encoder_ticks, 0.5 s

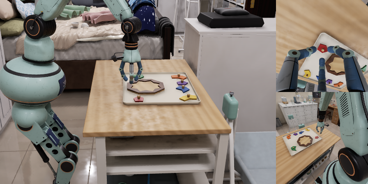R joints 24 27 107 5 38 -118, 419 -196 127, -1 0 -100, 0 100 0, 36, tips 0 -26 146, 22 13 147, -22 13 147. Torso joints 275. Base. Camera 368 -1632 661, 5 92 -39, 100 -5 1
2323,2360,3269,2103,2486,708,36,0,-26,146,22,13,147,-22,13,147,275,0,0,2048

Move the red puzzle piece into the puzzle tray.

2274,2431,3210,2099,2467,759,36,0,-26,147,22,13,147,-22,13,147,275,0,0,2048
